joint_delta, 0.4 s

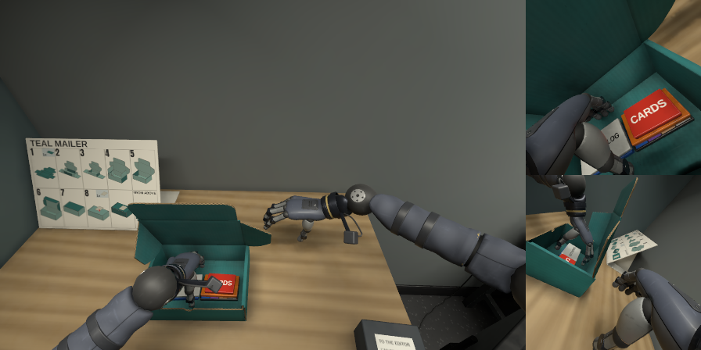R joints 59 40 -75 86 116 -41 -61, 543 -46 979, 6 37 -93, 15 92 37, 88, tips 15 -5 124, 21 98 125, 4 99 125, -12 98 122, -27 98 106. L joints 5 36 -33 123 7 -77 46, 437 189 891, 0 0 -100, -100 -2 0, 88, tips 15 5 124, 21 -99 125, 4 -98 126, -12 -99 122, -28 -99 105. Torso joints 799. Base. Camera 135 2 1520, 77 2 -64, 3 -100 0

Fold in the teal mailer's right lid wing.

R501492505485503492493499t500500500i500500500m500500500r500500500l500501500 L508497500490504502496501t500500500i500500500m500500500r500500500l500500500 B495500500
